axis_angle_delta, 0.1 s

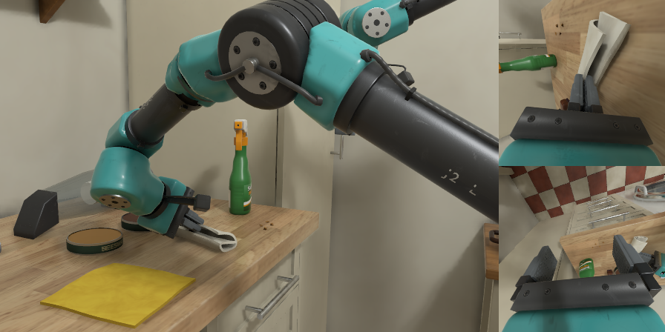R 472 -202 223, 0 0 -100, 0 100 0, 94. L 708 22 43, -14 -82 -55, 10 54 -83, 3. Camera 181 723 301, 49 -86 -17, -87 -50 1

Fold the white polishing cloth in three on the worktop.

left position: 0.3 1.4 -0.7; rotation: -0.99 0.15 0.01 3.2; gripper: 0.2
